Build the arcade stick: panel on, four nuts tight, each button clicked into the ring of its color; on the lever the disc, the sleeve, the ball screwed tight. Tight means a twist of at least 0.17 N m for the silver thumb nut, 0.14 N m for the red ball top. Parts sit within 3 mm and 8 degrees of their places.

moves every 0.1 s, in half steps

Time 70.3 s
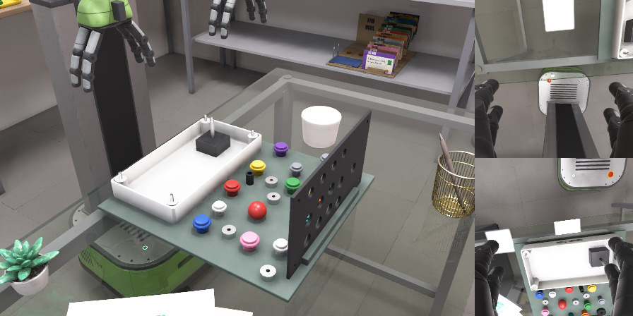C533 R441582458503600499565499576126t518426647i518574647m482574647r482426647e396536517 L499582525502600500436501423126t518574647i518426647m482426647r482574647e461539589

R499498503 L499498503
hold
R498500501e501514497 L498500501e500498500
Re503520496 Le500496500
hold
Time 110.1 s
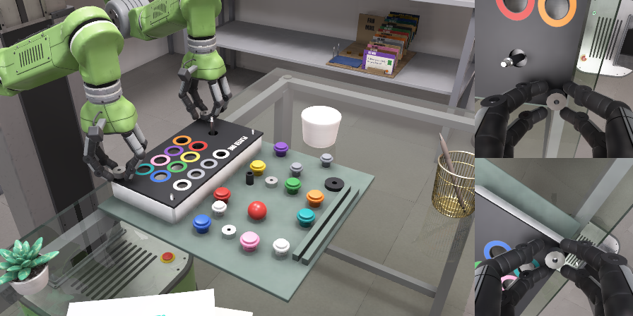C533 R441619426499600502400499499023t519479646i518518646m482519646r482482646e373577453 L480619483500600498410500544023t519521646i518482646m482482646r482519646e431580537

R498500501m500508501 Lt500506500i500491501
Rr500497500 Lt500501500r500503500
R498498501500494500500r500499500 L498498501500494500500
R496496509500470500500 L498496510500474500500
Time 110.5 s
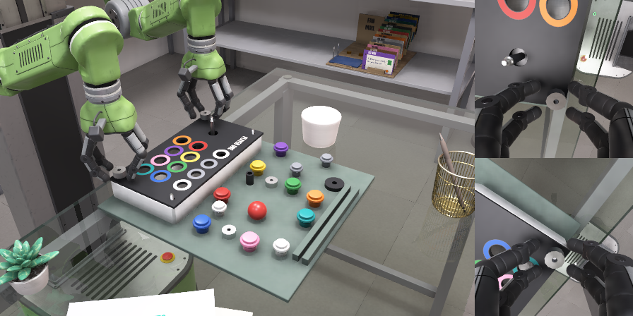C533 R441619427499600502400499495031t519476647i518523647m482524646r482477647e373578453 L480619483500600498408500540031t519524646i518476646m482477646r482524646e431580537

R492494515500444500500 L500496518500452500500
R487496518500434500500 L499498523500440500500
R484500517500436500500 L493500522500442500500
R490502510500460500500 L494502514500464500500
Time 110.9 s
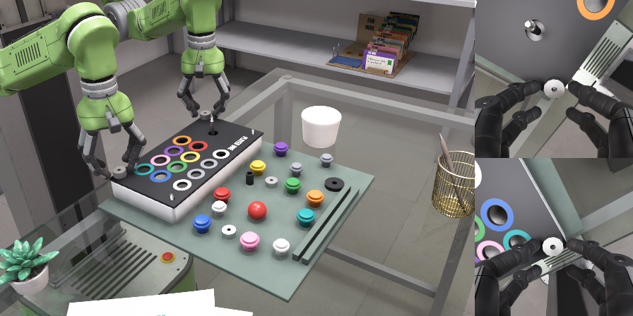C533 R439619430498600501413499451031t519476647i518523647m482524646r482476647e370579453 L479619487500600498400500500031t519524646i518476646m482477646r482524646e429581539

Rt500503500i500497500m500497500r500503500 Lt500498500i500502500m500502500r500498500
R500500500t500505500i500495500m500495500r500505500 Lt500496500i500504500m500505500r500496500
Ri500495500r500505500 Lt500496500i500504500r500496500
Rt500505500i500495500m500495500r500505500 Lt500496500i500504500m500505500r500496500
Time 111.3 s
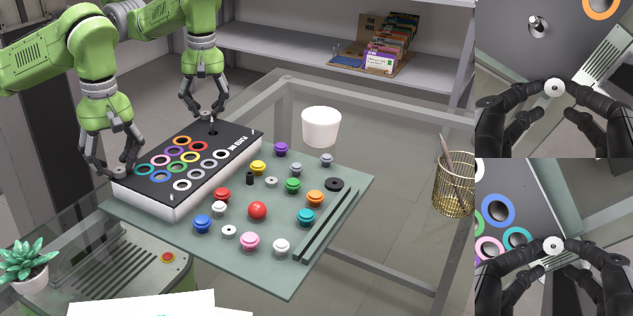C533 R439619430498600501414499449022t519481647i518519647m482519646r482481647e370579453 L479619488500600498400500499024t519520646i518480646m482481646r482520646e429582539

Rt500505500i500495500m500495500r500505500 Lt500496500i500504500m500505500r500496500
Rt499500500i500499500m500495500r500505500 Lt500496500i500504500m500505500r500496500
Rm500495500r500505500 Lt500501500i500501500m500505500r500496500
Rm500495500r500505500 Li500499500m500505500r500496500
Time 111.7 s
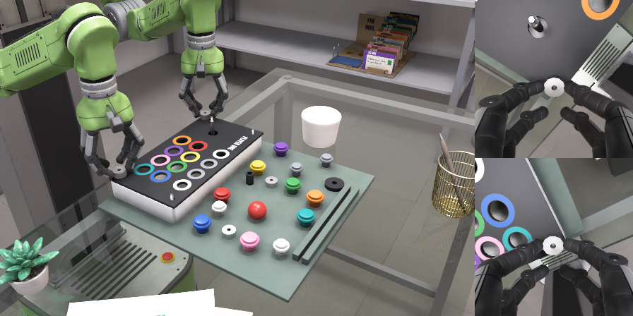C533 R439619430498600501414499449022t518481647i518518647m482514647r482486647e370579453 L479619488500600498400500499022t519519647i518481647m482487646r482516646e429582539

Rm500495500r500505500 Lm500505500r500496500
Rm500495500r500505500 Lm500505500r500496500
Rm500495500r500506500 Lm500505500r500496500
Rm500495500r500506500 Lm500505500r500495500
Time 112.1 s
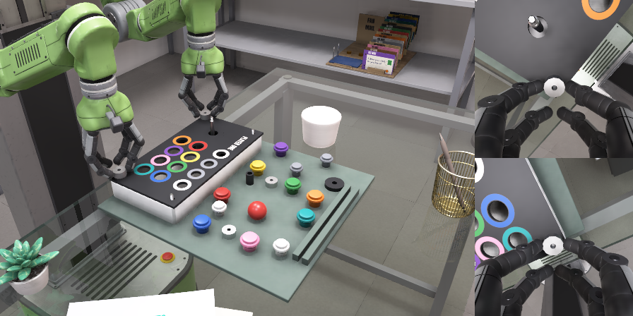C533 R439619430498600501414499449022t518481647i518518647m482508647r482492647e370579453 L479619488500600498400500499023t519520647i518481647m482492647r482511646e429582539

Rt501502499i500497499m500499499r500502499 Lm500505500r500495500
Rt501512496i500482493m500485492r500515492 Lm500503500r500495500
Rt500522490i500469484m500472482r500528482 Lr500495500
Rt500528486i500461477m500465475r500535475 Lt500494498i500509497m500509496r500492496
L499500498t500483493i500524490m500524486r500478487
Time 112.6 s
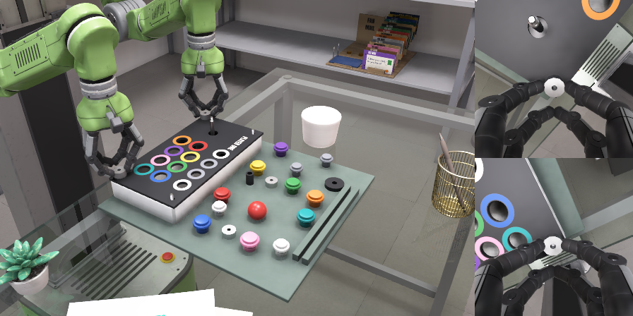C533 R439619430498600501414499449017t519483646i518516646m482505645r482496645e370579453 L479619488500600498400500499019t519518646i518482646m482495647r482507647e429582539

Lt500499500i500501500m500503499r500497499
Lt500491496i500515494m500517491r500483492
Lt500480491i500529486m500530481r500470482
Lt500474487i500537478m500538472r500462473
R498498501500504500500 L500498500500506500500
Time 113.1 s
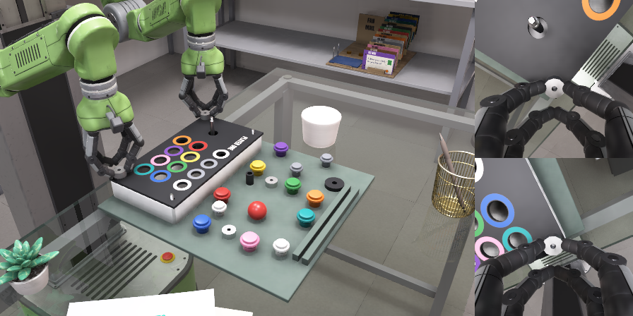C533 R439619430498600501414499450016t519483646i518516646m482505645r482496645e370579453 L479619487500600498400500499017t518517646i518484646m482496646r482506646e429582539

R501498502500516500500 L503498501500516500500
R504500503500532500500 L504498500500532500500t500475487i500536479
R507500505500550500500 L507498501500550500500
R511498503500566500500 L510500497499566498500
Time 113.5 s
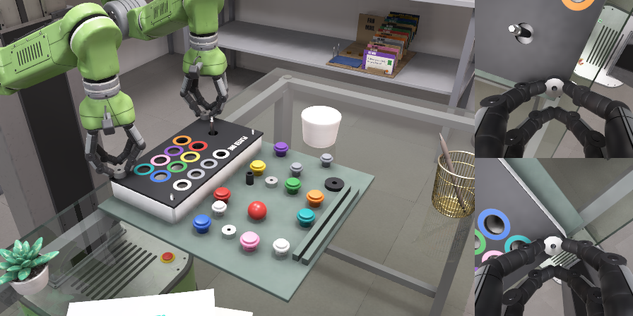C533 R440619431498600502403499477016t519484646i518516646m482505645r482496645e371578453 L480619487500600498404500529016t519516645i518484645m482496646r482506646e430581539

R513498502500580500500 L511500494499578498500
R513498500500586500500 L510498493500586500500
R513500495500588500500 L510498493500590500500
R512498493499590498500 L506498490500590500500
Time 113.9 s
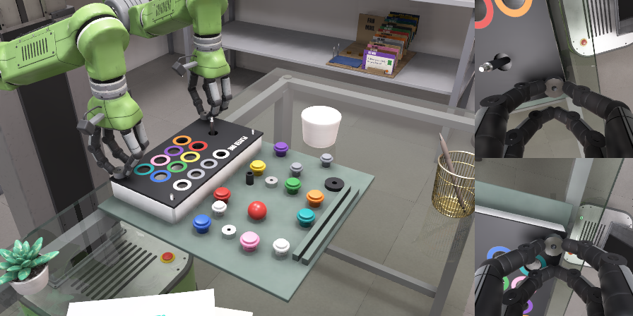C533 R443619431500600503409498542016t518484646i518516646m482505645r482496645e373574452 L483619486499600499442500582016t519516645i518484646m482496646r482506646e431578537

R510498493499590498500 L503498489500590500500
R509498491500590500500 L501498488500590500500
R508498489500590500500 L500498487500590500500
R506500486498590501500 L498498488500590500500
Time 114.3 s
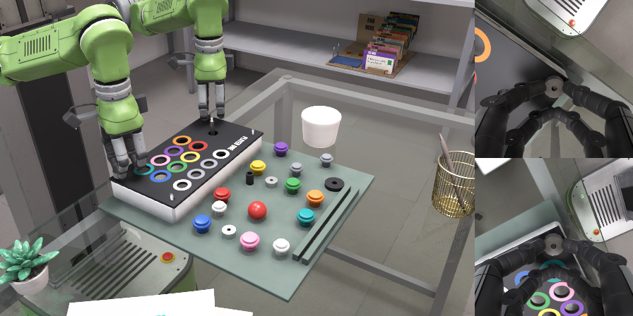C533 R445619430501600503457498590016t518484646i518516646m482505645r482496645e374570452 L484619483498600500507500600016t518516645i518484646m482496646r482506646e432575536

R503498485498588501500e508502498 L496500488498590501500
R500498487499588498500 L492500489498590501500
R499500485499590498500e503504501 L490500490500590500500
R495500487500590500500i501461477e504502500 L489500492499588498500e498492501
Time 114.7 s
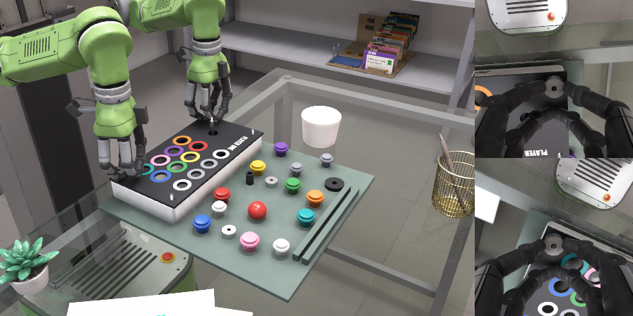C533 R447619427503600501523499597016t519484646i518516646m482505645r482496645e376570452 L483619480498600501569501573016t518516645i518484645m482496646r482506646e433572536

R493498488500588500500i501461478 L486500494500588500500
R491498487498588501500i501462477e499500503 L485500497500590500500
R489498488498590501500i501461477e499508503 L484498500500590500500e495498507
R487498489500590500500i501461477e497504504 L482498500500590500500e495506507
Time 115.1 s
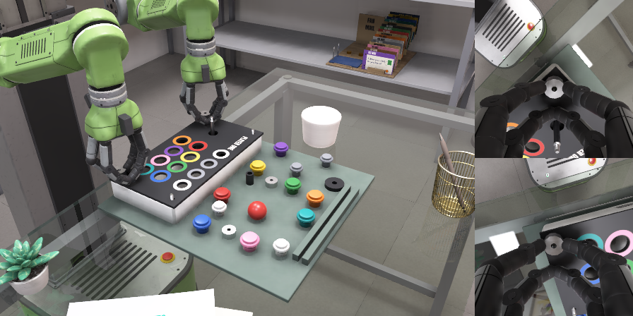C533 R446619425502600499580499560016t519484646i518516646m482505645r482496645e375570452 L480619478499600502599500513016t518516645i518484645m482496646r482506646e432571537

R484498491500590500500i502461477e493500504 L481500503500590500500e494502510
R484498495500588500500i502461477e491498505 L482500505500590500500e492498511
R483498498500588500500i502461477e489498506 L483502507500588500500e492500511
R484498500500590500500i502461477e491502505 L485502510500588500500e492502511
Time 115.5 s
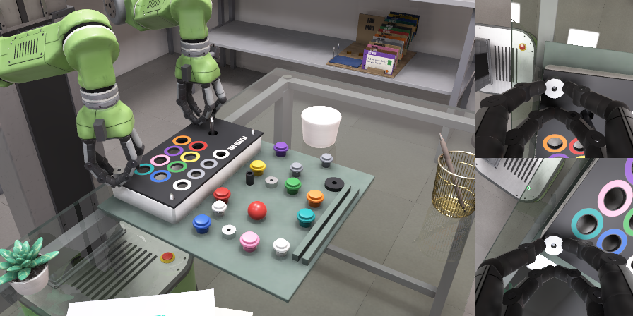C533 R444619423501600498600498496016t519484646i518516646m482505645r482496645e373570453 L477619479501600501585500447016t518516645i518484645m482496646r482506646e431571539

R484498504498590501500i502461477e491500505 L486500512500590500500e492502511
R485498506500588500500i502461477e489498506 L489500513501590502500e492502511
R486498508500588500500i502461477e491502505 L492502515501588502500e491502509
R488500511500590500500i502461477e490504503 L493502517500588500500e490506510
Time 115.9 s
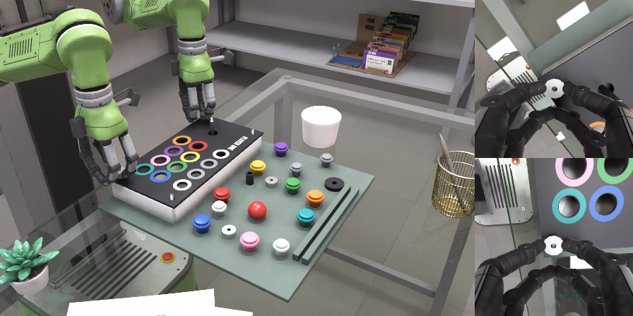C533 R441619423499600497575499434016t519484646i518516646m482505645r482496645e371571455 L475619481501600501532500405016t518517645i518484645m482496646r482506646e429571541

R490502512500590500500i502461477e490506503 L496502518500590500500e491508509
R491502514500590500500i502461477e492506502 L498502517500590500500e492508506
R494500514501590502500i502461477e494506501 L502502517500588500500e492504506
R497500515501590502500i502461477e494502501 L504502516502590499500e495502503
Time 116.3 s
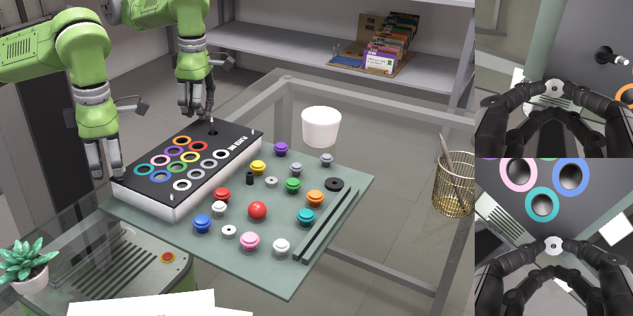C533 R439619425498600498516499401016t519484646i518516646m482505645r482496645e369572455 L475620484502600499465500406016t519516645i518484645m482496646r482506646e427573543

R498500517500590500500i502461477e491498500 L508502514502590499500e496496500
R500500516500590500500i502461477e493500499 L508502511500590500500e496488500
R503502514502590499500i502461477e497498499 L509500509500590500500e497482499
R504500512500570500500t500514495i501479491m500481490r500519490e497494499 L508500507500568500500t500487495i500520492m500521489r500479489e499486498
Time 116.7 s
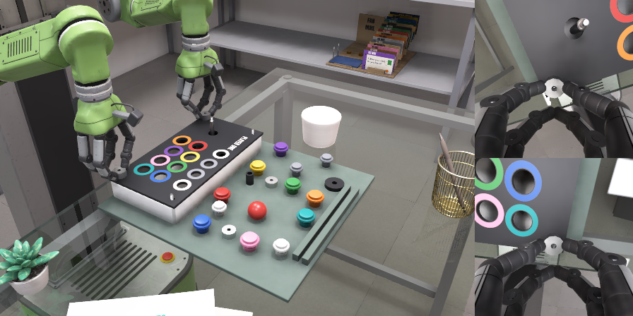C533 R438619428497600500452499412016t519484646i518516646m482505645r482496645e368572455 L477620487501600499415500448016t518516645i518484646m482496646r482506646e426570543

R501500506500532500500t500501500i500500501m500499500r500501500 L504500503500532500500t500501500i500501500m500501500r500499500e499494498
Rt500499500i500501500m500501500r500499500 Li500499500m500499500r500501500
Rt500499500i500501500m500501500r500499500 Lt500501500i500499500m500499500r500501500
R500502500500500500500t500498499i500501499m500501499r500499499 Lt500502500i500499500m500499499r500501499
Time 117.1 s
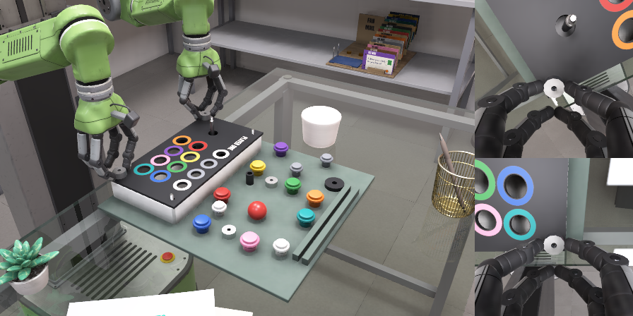C533 R438619428497600500445499416021t519482646i518519647m482507646r482493646e367571455 L477620487501600499411501455021t519519646i518481646m482494647r482508647e426569543

Rt500498499i500502499m500502499r500498499 Lt500503500i500498500m500498499r500502499
Rt500491500i500507499m500512500r500488500 Lt500509500i500492500m500489499r500511500
Rt500493501m500514501r500485501 Lt500507501i500492500m500484500r500515500
Rt500496501i500503500m500513501r500487501 Lt500503500i500495500
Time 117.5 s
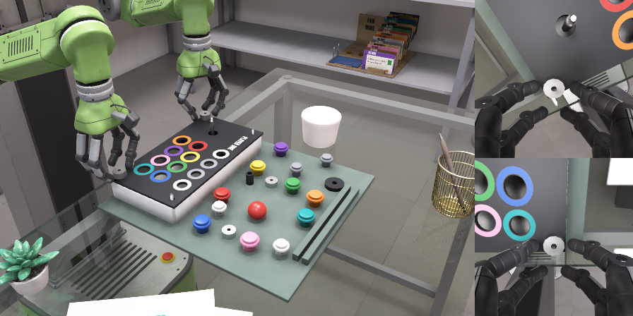C533 R438620428497600500445499416034t519474646i518525646m482518646r482482646e367571455 L477620487501600499411501455036t519526646i518474646m482483646r482519646e426569543

Rt500501501i500499501m500507501 Lt500499500i500500501m500491500
R498498496500474500500t500502500 L496500497500474500500t500497500i500503500m500496500
R499496489500426500500r500498500 L494498492500426500500
R500496484500394500500 L494496489500394500500
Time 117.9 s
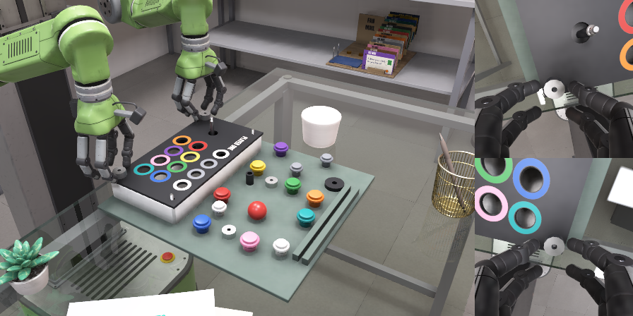C533 R439619426498600499479499402031t519476646i518523647m482523646r482477646e368572455 L476619485502600499433501426031t519524646i518476646m482477646r482523646e427571543

R503496485500384500500m500501500 L497496486500386500500
R506498486500384500500 L499498485500384500500
R509498491500384500500 L501498486500382500500
R509498495500382500500e519524492 L505498488500382500500e507510492
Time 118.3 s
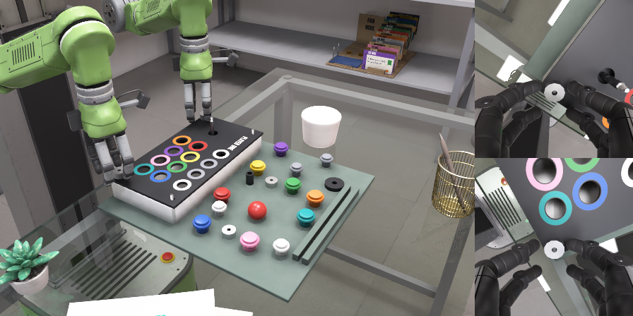C533 R441619425499600498562499422031t519476646i518523647m482523646r482476646e371576454 L477619482502600501516500401031t519523646i518477646m482477646r482523646e429576540

R509498495500382500500 L507500492500384500500
R510498497500384500500e512500493 L508500494501384502500
R508498498500384500500e507488496 L508500494500382500500e510510488
R508500498500382500500e507494496 L507502496500382500500e507502492
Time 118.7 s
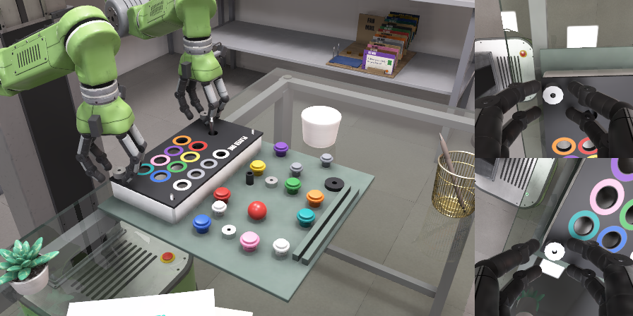C533 R444618425501600498600499500031t519476646i518523647m482524646r482476646e374578453 L479619480500600502587501450031t519523646i518477646m482477646r482523646e431578538

R510500502500384500500e507498496 L508500498500384500500e505500493
R509500504500384500500e505500497 L509498500500384500500e503498494
R508500507500382500500e504500498 L508498502500384500500e504498495
R506500508500384500500e502500499 L506498503500384500500e503500496
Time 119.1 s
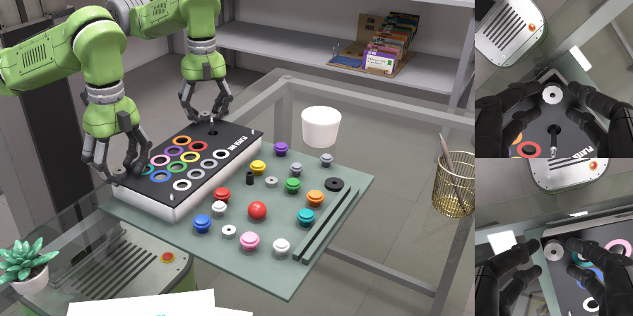C533 R445619427502600500563499578031t519476646i518523647m482524646r482476646e376577452 L481619481499600501593501536031t519523646i518477646m482477646r482523646e432578536

R505500509499384498500e502500499 L506500503500382500500e501500497
R506498511499382498500e499500498 L506500506500382500500e500498500
R504498512500382500500e499500498 L506500508500384500500e498498501
R500498513500384500500e499500498 L506500511500384500500e498500501
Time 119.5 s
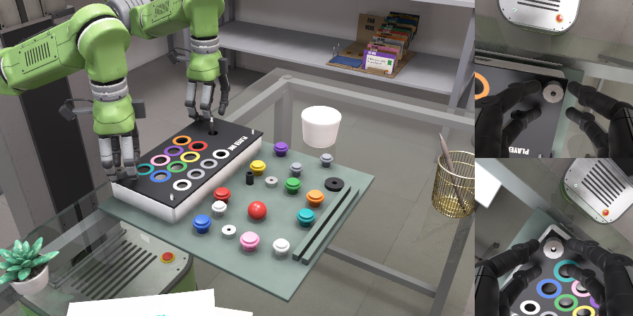C533 R445618429502600502479499598031t519476646i518523647m482524646r482476646e376577452 L482619483498600500531501595031t519523646i518477646m482477646r482523646e432578536

R499498514500384500500e496500500 L505500513500384500500e496502502
R496500514500382500500e494500501 L501500515500382500500e496502505
R491502514500382500500e490502503 L500500516500382500500e492502506
R488502511500384500500e492500502 L495500516500384500500e490504507
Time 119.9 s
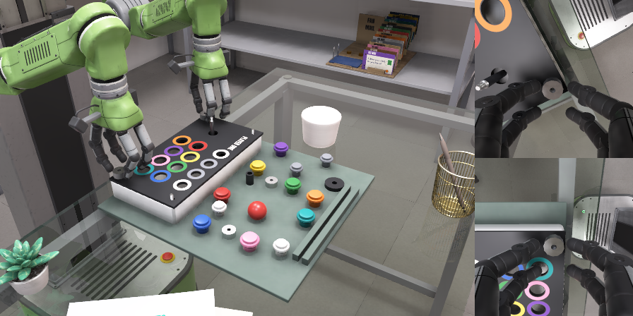C533 R443619431500600503411499545031t519476646i518523647m482524646r482476646e374578452 L482619486499600498445501584031t519523646i518477646m482477646r482523646e431579537

R485502510500384500500 L492502515500384500500
R488500507500410500500 L492502511500410500500e492502506
R495500503500458500500 L497500504502458499500
R498500501t500505500i500494499m500495500r500505500 L498500501502490499500t500496500i500504500m500505500r500496500
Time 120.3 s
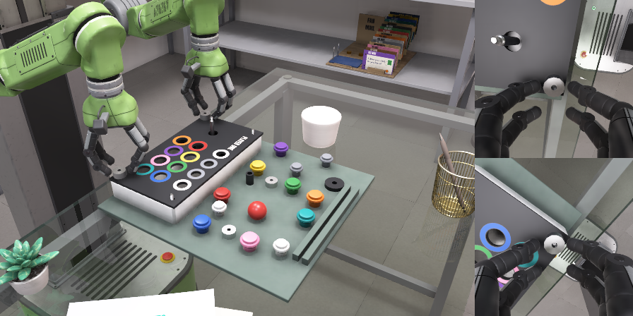C533 R441619431498600502400499494031t519476646i518523647m482523646r482476646e372579453 L481620487500600499411501545030t519523646i518477646m482477646r482523646e429579539

R500500500500500500500
Ri500494500r500505500 Lt500496500i500504500m500505500r500496500
Rt500505500i500500501m500495500r500505500 L500500500t500496500i500504500m500505500r500496500
Ri500501500m500496500r500505500 Lt500496500i500504500m500505500r500496500
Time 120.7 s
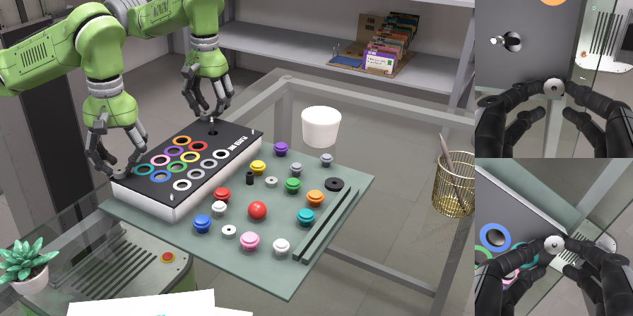C533 R441619431498600502400499495022t519482647i518520647m482518646r482483647e372579453 L481620487500600499411501545021t519518646i518481646m482483647r482518646e429579539

Rt500504500i500500499m500495500r500505500 Lt500501500i500501500m500505500r500496500
Rt500499500m500495500r500505500 Li500499500m500505500r500496500
Rm500495500r500505500 Lm500505500r500496500
Rm500495500r500505500 Lm500505500r500496500
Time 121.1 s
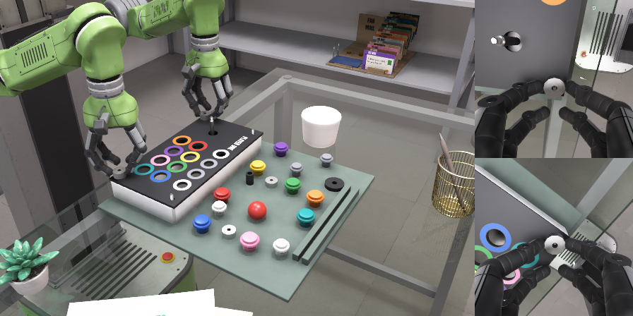C533 R441619431498600502400499495023t519482647i518521647m482512647r482488647e372579453 L481620487500600499411501545023t519520646i518480647m482489647r482514646e429579539

Rm500495500r500505500 Lm500505500r500496500
Rm500495500r500505500 Lm500505500r500496500
Rm500495500r500505500 Lm500505500r500495500
Rt500502499i500498499m500499499r500501499 Lr500495500
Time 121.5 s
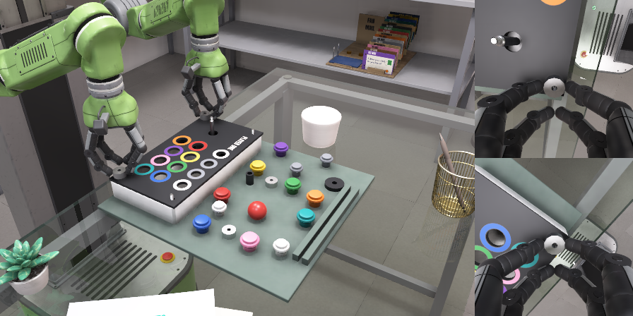C533 R441619431498600502400499495023t519482647i518521647m482507647r482493647e372579453 L481620487500600499411501545023t519520646i518480647m482494647r482509647e429579539

R500498500500506500500t500513496i500482494m500484492r500516492 L500500500500506500500r500495500
R500498500500516500500t500522489i500469485m500471481r500529481 L502498499500516500500i500502499m500502499r500499499
R503498501500532500500t500527486i500462479m500465475r500535475 L504498498500532500500t500489496i500517494m500517491r500485492
R506498499500548500500 L505500497500548500500t500479491i500530486m500530481r500471482
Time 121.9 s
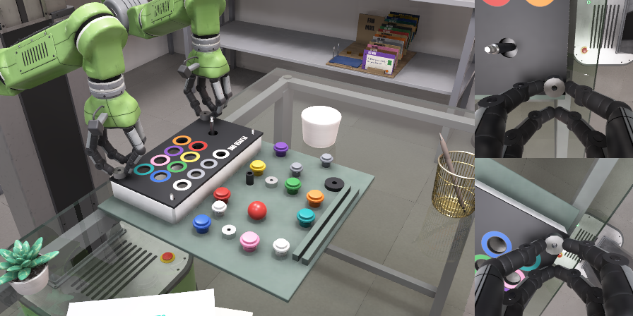C533 R442619431499600503401498512017t519485646i518518646m482505645r482495645e373578452 L482620487500600499420500560019t519518646i518483646m482496646r482507646e430579538

R510498497499566498500t500527486 L506500494500564500500t500473486i500538478m500537472r500464474
R510498497499580498500t500526486i500463479r500534476 L506500490500580500500t500474487m500536473r500464475
R511500494500586500500 L505498488498588501500
R509500491500588500500 L502496487498588501500i500536479
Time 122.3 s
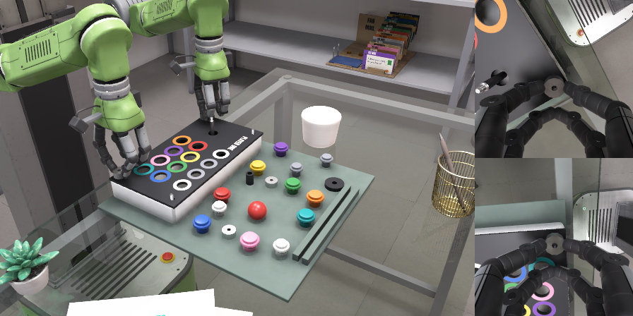C533 R444619431500600503426498567017t519485646i518518646m482505645r482495645e374575452 L484620485498600499469500595017t519517645i518483645m482497646r482506645e431576537

R506500490500588500500 L500498487500588500500
R505500488500588500500 L498498488499590498500
R503500489500588500500e506494499 L495498487500588500500e502480499
R502500487499590498500e504504498 L492498489500588500500e502476499
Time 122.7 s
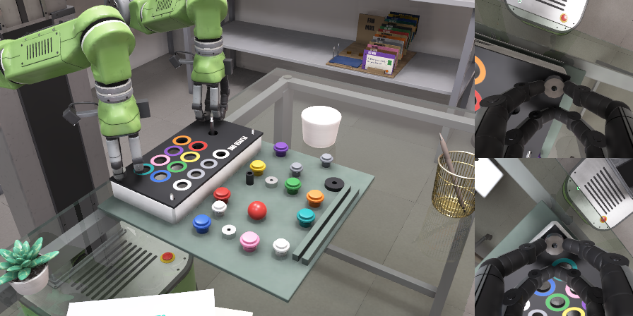C533 R446619429502600502484498599017t519485646i518518646m482505645r482495645e376572452 L484620482498600501535500594017t519517645i518484645m482497646r482506645e432573536

R501500488499590498500 L490498490500590500500
R496500488500588500500e500496500 L488498490500590500500e501494502
R494500489500588500500e500502500 L487498493498588501500e499498503
R493500490498590501500e500504500 L485496497498588501500e497502504
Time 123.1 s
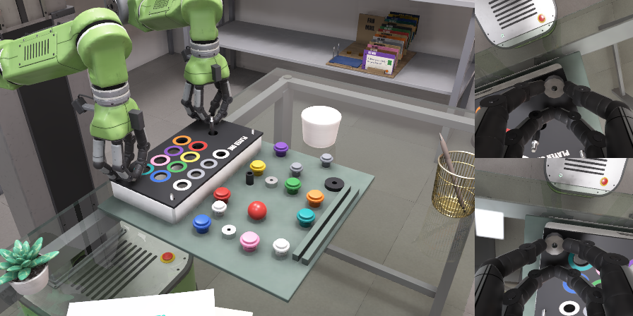C533 R447619426503600500550499587016t519485646i518518646m482505645r482495645e376572452 L482620479499600501586501550017t519517645i518484645m482497646r482506645e432570536

R490500490500590500500 L484498500500588500500
R488500490500588500500 L484498500500588500500e497502506
R487500493498588501500e491492505 L485498501500588500500e497504506
R486500494498588501500e491502505 L484498504500588500500e495502507
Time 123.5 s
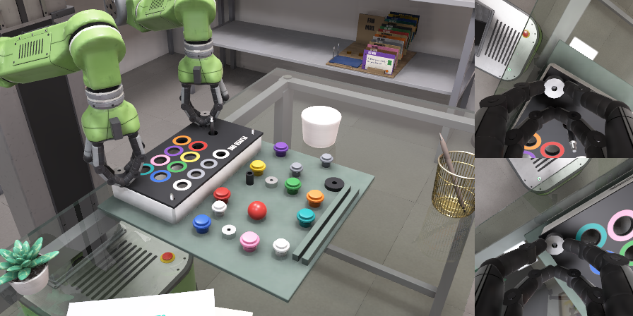C533 R445619423501600498593499536016t519485646i518518646m482505645r482495645e375570453 L479620478500600501599501485017t518517645i518484645m482497646r482506645e432571537

R485500497499590498500e489504506 L486498508500588500500e492498511
R484500500500590500500e488502507 L488498511500588500500e492496511
R486500503500588500500e489502506 L489498513502588499500e492500511
R487500505500588500500e489502506 L490498515502590499500e492502511
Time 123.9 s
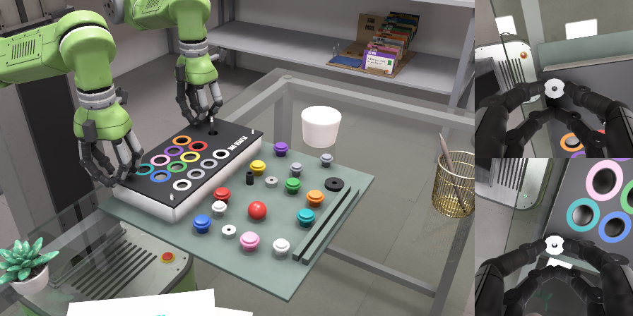C533 R442619423501600498595499470016t519485646i518518646m482505645r482495645e373571454 L476620479501600501567501426017t518517645i518484645m482497646r482506645e430571540

R489500508500588500500e488500504 L492498515500590500500e492502511
R490500510498588501500e488500504 L495498516500588500500e491502509
R490500512498590501500e488504504 L497498515500588500500e493506508
R493500513500590500500e490506503 L500498516500588500500e492508506
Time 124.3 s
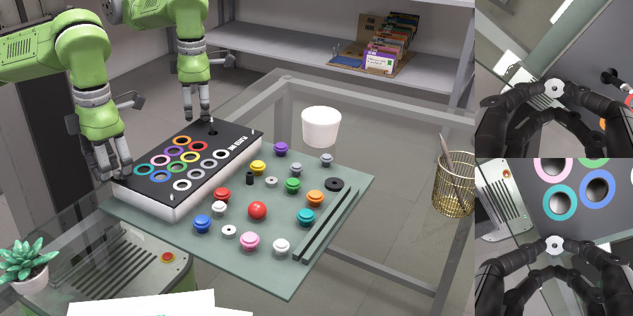C533 R440619424499600498555499416016t519485646i518518646m482505645r482495645e370571455 L475620482501600500505500400017t519517645i518484645m482497646r482506645e428572542

R494500514500588500500e492506502 L504498516500588500500e492504506
R496502514500588500500e494508501 L507500517502588499500e493502504
R499502514500590500500e496502500 L508500516501588497500e493498504
R500500513500590500500e495500498 L509500513499588498500e495500503
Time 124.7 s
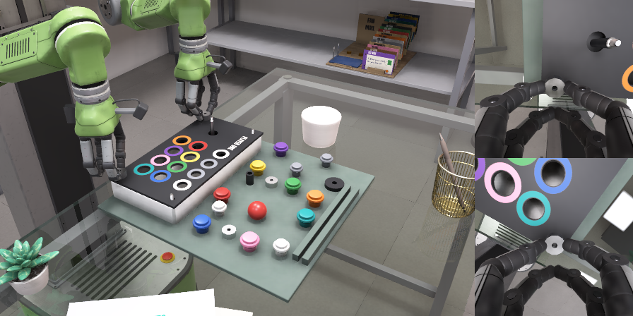C533 R438619426498600499490499400016t519485646i518518646m482505645r482495645e368572455 L475620485502600499442500419017t519517645i518484645m482497646r482506645e427572543

R504502512500588500500e497492499 L510500510500588500500e496492500
R506500511500588500500e499486498 L512498510500588500500e497484499
R504500507500570500500t500514494i500480492m500481490r500519490e499488498 L510498506500568500500t500487495i500520492m500520489r500481490e497486499
R501502502500534500500t501500500i500499500m500499500r500501500 L504498503502532499500t499500500i500501500m500501500r500499500
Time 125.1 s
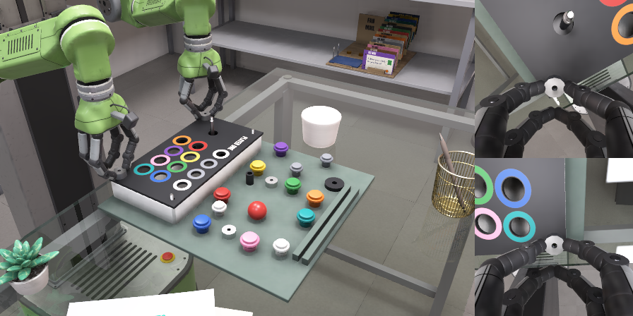C533 R438619428498600500439499421017t519484646i518518646m482505645r482495645e367570455 L477620487501600499408500462018t519517646i518484646m482496646r482507646e426570543

Rt500499500i500501500m500501500r500499500 Lt500501500i500499500m500499500r500501500
Rt500499500i500502500m500501500r500499500 Lt500501500i500499500m500499500r500501500
Rt500499499i500502500m500501499r500499499 Lt500501499i500499499m500499499r500501499
R500500500t500499499i500503500m500502499r500498499 Lt500502499i500498499m500498499r500502499
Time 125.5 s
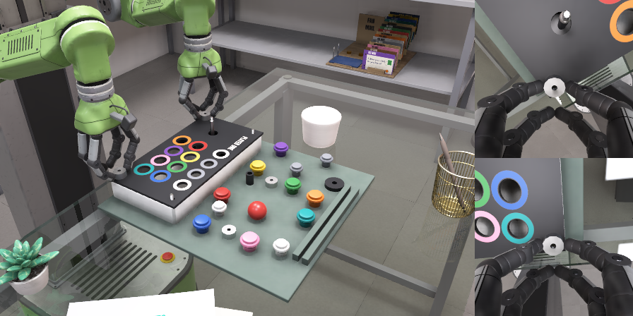C533 R438620428498600500438499421023t519481646i518520646m482508645r482493646e367570455 L477620487501600499407501462023t519520646i518481646m482494646r482509646e426570543

Rt500493500i500507500m500512500r500488500 Lt500508500i500493500m500489500r500511500
Rt500491501m500514501r500485501 Li500493501m500484501r500513501
Rt500494500i500503500m500513501r500487501 Lt500504501i500496501m500485501r500512501
Rt500500501i500499501m500507501 Lt500500501i500500501
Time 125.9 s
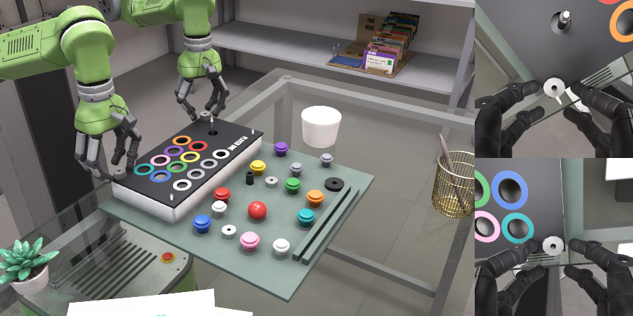C533 R438620428497600500438499421036t519473646i518525646m482521646r482479646e367570455 L477620487501600499407501462035t519527646i518475646m482479647r482521646e426570543

R498498496500474500500t500503500 L496498497500476500500t500497501
R499496489500430500500r500498500 L494496492499432498500
R499496485500400500500i500499500m500501500 L491496487499400498500
R501496486500392500500e514524497 L492496486500390500500e505510497
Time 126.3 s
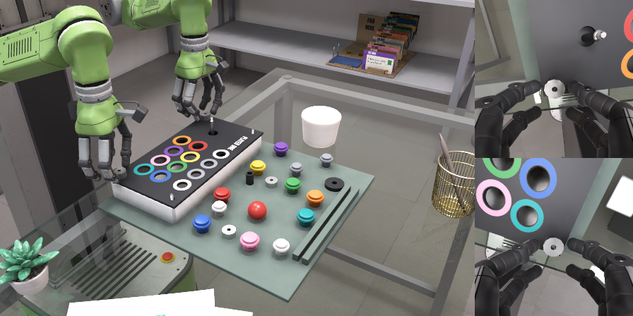C533 R439619426498600499489499401032t519476646i518524647m482523646r482477646e368572455 L476619485502600500441501419032t519524647i518476647m482477647r482523647e427573542

R504496486500390500500 L497496486498390501500
R507498487501390502500 L500498487498390501500
R508498489501390502500 L502500487500390500500
R510500493500390500500 L505500488501390502500
